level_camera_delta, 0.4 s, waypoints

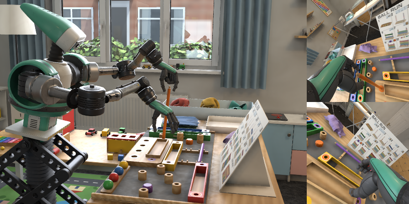R 53 415 1539, 0 100 0, 99 0 -15, 64, tips 15 7 124, 21 86 125, 4 86 125, -13 87 122, -28 89 109. L 79 263 1727, 1 100 0, -94 1 -34, 20, tips 15 -23 124, 15 -71 125, 6 -44 74, -10 -40 66, -21 -39 59. Base. Camera 549, 0 19 98, 100 -1 0

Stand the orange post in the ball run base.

R500501500500500500501t500500499i500500500m500500500r500500499l500500500 L499501501500444500501t500501500i499500500m500500500r500500500l500500500 B500500500
